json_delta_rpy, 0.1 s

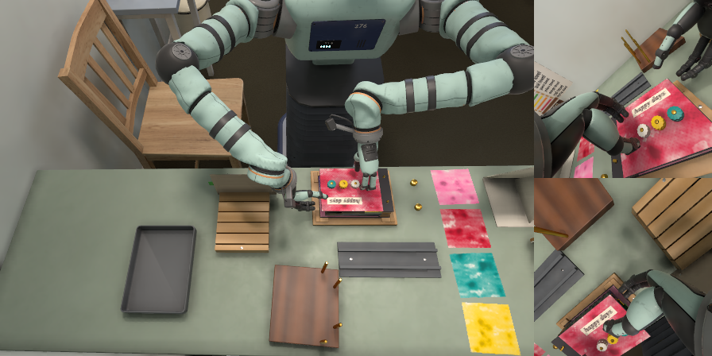R 563 -85 90, 0 91 -43, 1 -43 -91, 50, tips 12 8 104, 20 70 105, 5 70 105. L 503 27 105, 0 0 -100, -97 -25 0, 37, tips 12 -15 104, 20 -64 105, 5 -64 105. Base. Camera 892 -164 883, -45 -6 -89, -2 100 -5

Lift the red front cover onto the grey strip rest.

{"left": {"position": {"x": 0.2, "y": -2.2, "z": -1.4}}}
